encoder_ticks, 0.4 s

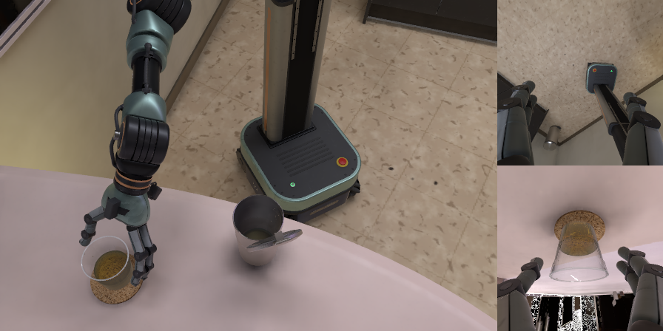R joints 17 55 64 26 -62 -46, 515 -764 74, 32 -53 -78, 86 52 0, 111, tips 0 -65 145, 12 63 146, -12 64 146. L joints 12 118 140 -62 78 -47, 314 325 299, 0 0 -100, 0 -100 0, 126, tips 0 75 145, 12 -74 147, -12 -74 147. Torso joints 868. Camera 899 -676 840, -49 24 -84, 45 89 -1
2242,2679,2773,2349,1347,1524,111,0,-65,145,12,63,146,-12,64,146,2183,3391,3636,1340,2930,1519,126,0,75,145,12,-74,147,-12,-74,147,868

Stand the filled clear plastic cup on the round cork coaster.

2108,2820,2965,2460,1276,1661,113,0,-66,145,12,64,147,-12,65,146,2184,3387,3636,1338,2933,1520,126,0,75,145,12,-74,147,-12,-74,147,868
